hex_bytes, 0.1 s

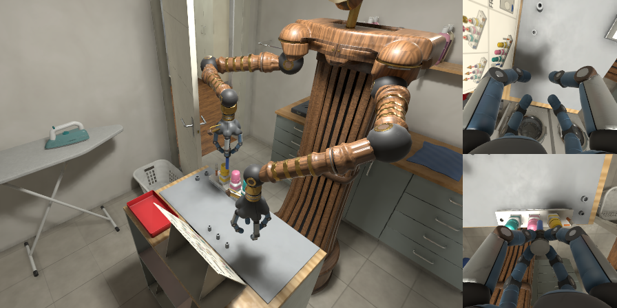R -4 740 1096, -1 100 0, 7 0 100, 29, tips 0 -24 179, 24 0 179, 0 25 179, -25 0 179. L 96 865 707, 1 100 0, -23 0 97, 54, tips 0 37 178, 37 0 179, 0 -37 179, -37 0 179. Base. Camera 1058, 1 57 82, 100 -2 0

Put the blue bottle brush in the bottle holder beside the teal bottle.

7047647FB800800800ED4800800800800800800800800800800800800800800800800800800B90800800800800800800800800800800800800800800800
